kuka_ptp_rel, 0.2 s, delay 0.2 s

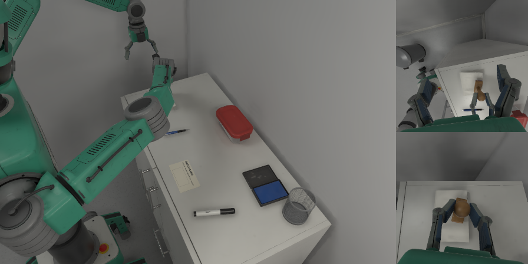R joints 95 -16 69 46 -63 -40 -13, 614 233 910, 23 57 -79, 92 -38 0, 28. L joints 134 21 14 79 -29 -59 -89, 595 380 979, 0 0 -100, 99 -15 0, 116. Torso joints 281. Base. Camera 161 -704 1709, 38 56 -73, 83 -56 1

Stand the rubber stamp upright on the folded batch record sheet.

R: PTP_REL {A1 -0.56, A2 -0.10, A3 -0.33, A4 -0.22, A5 -0.03, A6 0.44, A7 -0.21}
R: GRIP(18.3)
